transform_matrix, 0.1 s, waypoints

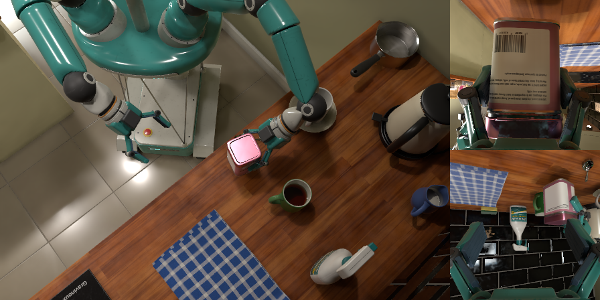R 565 158 199, 28 67 -69, -92 39 0, 96. L 545 387 107, 35 -63 -70, 87 49 0, 73. Camera 888 349 1139, -32 -2 -95, -8 100 1
right matrix: -0.271 -0.921 0.280 0.565 -0.631 0.389 0.671 0.158 -0.727 0.005 -0.686 0.199; gripper: 0.096
left matrix: -0.343 0.873 0.347 0.545 0.608 0.488 -0.626 0.387 -0.716 -0.003 -0.698 0.107; gripper: 0.073

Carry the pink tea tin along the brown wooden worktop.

right matrix: -0.192 -0.956 0.223 0.579 -0.604 0.294 0.741 0.175 -0.774 0.008 -0.634 0.188
left matrix: -0.194 0.960 0.200 0.565 0.665 0.278 -0.693 0.341 -0.721 -0.001 -0.692 0.100; gripper: 0.063
